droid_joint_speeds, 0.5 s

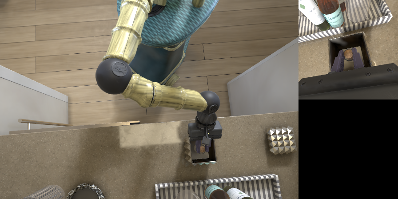R joints -21 71 70 112 52 -67 102, 364 528 1045, 49 50 -71, 72 -70 0, 22. Torso joints 805. Camera 452 336 1916, -11 -10 -99, -65 76 0

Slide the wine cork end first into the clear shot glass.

[0.00, 0.00, 0.00, 0.00, 0.00, 0.00, 0.00, 0.67, 0.000]
